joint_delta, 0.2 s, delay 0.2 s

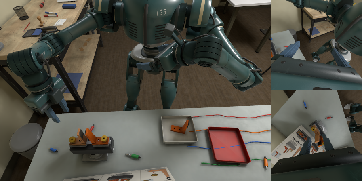R joints 83 31 -59 73 -105 106 131, 579 -203 1058, 11 8 -99, -99 7 -10, 38. L joints 62 38 -35 111 -53 89 -39, 336 63 1156, -40 -77 -49, -89 45 3, 110. Torso joints 397. Base. Camera 780 153 1502, -61 -22 -76, -27 96 -7

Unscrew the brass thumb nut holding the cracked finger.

R559368433262480507610500 L502499500500501500502500 T499
